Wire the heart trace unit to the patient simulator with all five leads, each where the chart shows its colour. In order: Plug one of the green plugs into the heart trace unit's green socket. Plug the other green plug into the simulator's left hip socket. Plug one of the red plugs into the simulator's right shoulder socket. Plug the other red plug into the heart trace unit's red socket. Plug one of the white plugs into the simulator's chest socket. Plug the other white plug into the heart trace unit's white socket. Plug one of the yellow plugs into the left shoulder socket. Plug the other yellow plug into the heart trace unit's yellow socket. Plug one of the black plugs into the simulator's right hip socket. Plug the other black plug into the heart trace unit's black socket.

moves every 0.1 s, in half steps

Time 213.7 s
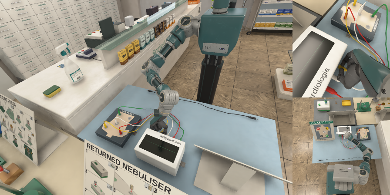C541 R501661356522586454417542537000t517538605i518557607m507545563r490543555l478542550e494615449

R501500494
R500500493
R499500491
hold
R498500489
hold
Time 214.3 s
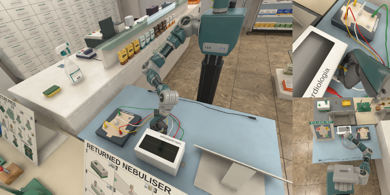C541 R501661356523586454417542537000t516538605i518558607m507545563r490543555l478542550e494615449

R498498489
R497498488
hold
R496500486
R496500486
R495498484498498501500
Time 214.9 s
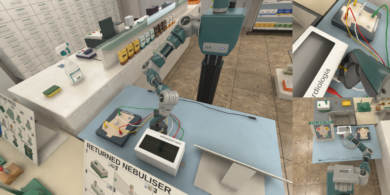C541 R501661356523586454417542537000t515538605i518558607m507545563r490543555l478542550e494615448

hold
R495498482
hold
R494498483
hold
hold
